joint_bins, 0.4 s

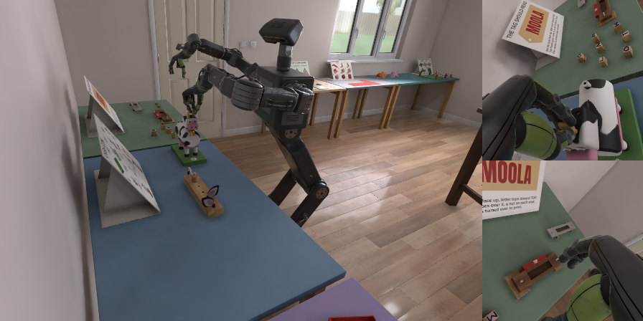R joints 142 79 -120 103 -116 93 -114, 448 -516 331, 6 -7 -100, 64 -76 9, 76, tips 15 1 124, 24 92 125, 6 92 125, -10 41 66, -22 39 60. L joints 103 30 -90 114 79 -55 34, 430 -37 256, 8 -7 -99, -55 83 -10, 1, tips 15 -37 123, 23 -51 125, 5 -55 125, -10 -43 56, -22 -42 51. Torso joints 456. Base. Camera 617 1206 650, -29 -84 -46, -95 30 6

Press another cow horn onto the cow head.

128 128 128 129 128 129 128 202 128 128 128 128 128 128 128 128 128 128 128 128 128 128 128 128 131 129 131 127 129 129 0 128 128 128 128 128 128 128 128 128 128 128 128 128 128 128 128 128 128 128
